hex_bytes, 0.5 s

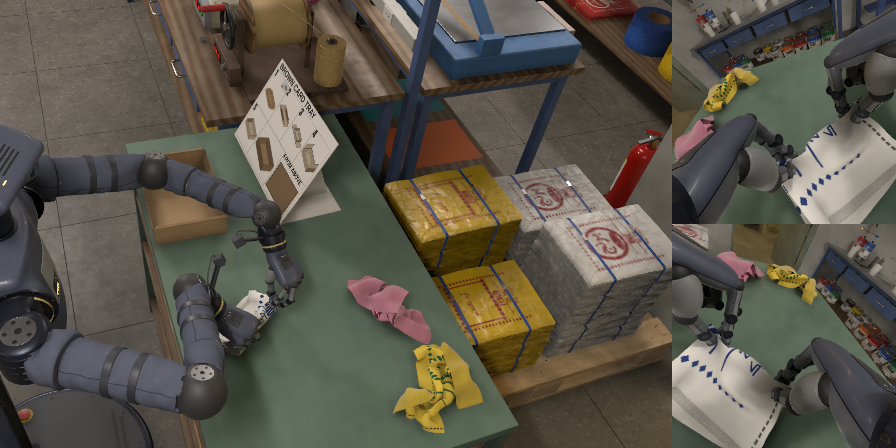R -62 1365 938, 9 97 21, 95 -2 -32, 0, tips 17 36 125, 21 51 126, 9 50 125, -10 42 56, -22 41 51. L 1 1365 1042, -14 97 -18, -73 1 69, 1, tips 15 -36 124, 26 -50 126, 5 -53 125, -10 -43 56, -22 -42 51. Base. Camera 2270, 8 72 69, 99 -11 0

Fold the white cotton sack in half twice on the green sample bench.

7D867E5E8922809618FFF8008008008008008008008008008008008008008008009DCA2A6667D882559BFFF8057F4805800800800800800800800800800800800800800800800
